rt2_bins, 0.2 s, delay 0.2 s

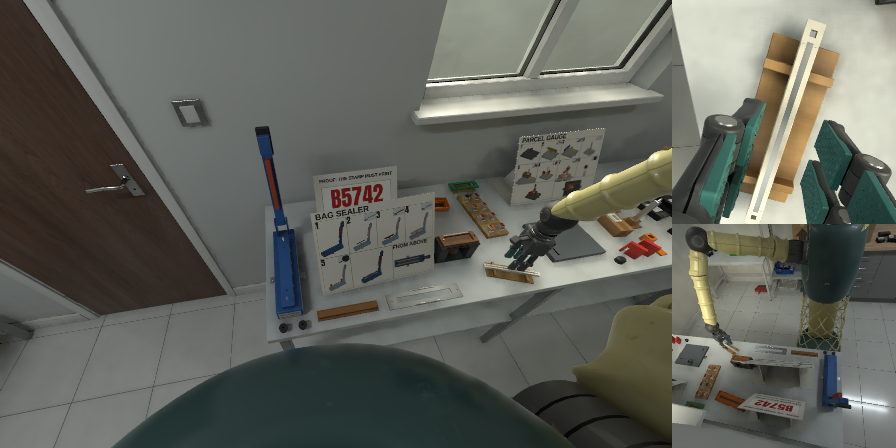R 538 -697 82, 0 0 -100, 95 -32 0, 38. Base. Head -8 49. Camera 128 -8 849, 65 -9 -76, -13 -99 0

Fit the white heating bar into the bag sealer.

0 128 127 127 128 128 128 169 128 128 128 128 128
